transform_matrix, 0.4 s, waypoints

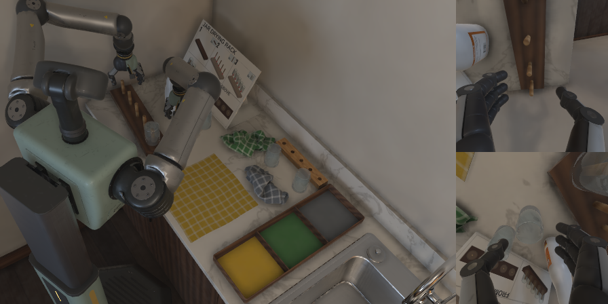R 603 82 1024, 16 9 -98, -50 87 0, 81, tips 0 -50 145, 23 48 147, 0 48 147, -23 48 147. L 556 332 1093, 9 15 -98, -84 55 0, 83, tips 0 51 145, 23 -49 147, 0 -49 147, -23 -49 147. Base. Camera -400 -730 2320, 56 32 -76, 57 -82 8
right matrix: -0.852 -0.498 0.160 0.603 -0.490 0.867 0.088 0.082 -0.183 -0.003 -0.983 1.024; gripper: 0.081; thumb: 0.000 -0.050 0.145; index: 0.023 0.048 0.147; middle: 0.000 0.048 0.147; ring: -0.023 0.048 0.147
left matrix: -0.541 -0.836 0.091 0.556 -0.823 0.548 0.147 0.332 -0.173 0.005 -0.985 1.093; gripper: 0.083; thumb: 0.000 0.051 0.145; index: 0.023 -0.049 0.147; middle: 0.000 -0.049 0.147; ring: -0.023 -0.049 0.147
base: 0.000 0.000 0.000

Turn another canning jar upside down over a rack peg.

right matrix: -0.852 -0.499 0.161 0.604 -0.491 0.867 0.088 0.081 -0.183 -0.004 -0.983 0.980; gripper: 0.080; index: 0.023 0.049 0.147
left matrix: -0.541 -0.836 0.092 0.556 -0.823 0.548 0.149 0.332 -0.175 0.005 -0.985 1.093; gripper: 0.082; thumb: 0.000 0.050 0.145
base: 0.000 0.000 -0.001
